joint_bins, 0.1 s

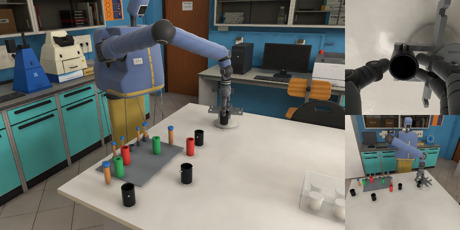R joints 107 -2 -114 90 -65 17 58, 721 209 1033, 0 1 -100, -56 83 1, 44, tips 0 -33 176, 15 33 178, -15 34 178. Torso joints 789. Base. Camera 1724 -1063 1666, -71 59 -38, 65 76 -2

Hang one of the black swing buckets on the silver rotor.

128 128 128 128 128 128 128 49 128 128 128 128 128 128 128 128 128 128 128 128 128
